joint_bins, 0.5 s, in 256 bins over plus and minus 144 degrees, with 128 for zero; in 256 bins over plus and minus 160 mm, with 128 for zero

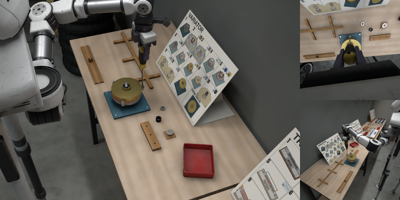R joints -83 102 75 108 74 100 147, 644 212 1085, 0 0 -100, 11 -99 0, 31. Torso joints 669. Base. Camera 248 -831 1982, 26 64 -72, 93 -36 3

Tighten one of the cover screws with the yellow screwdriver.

128 130 128 127 126 128 119 0 128 128 128 128
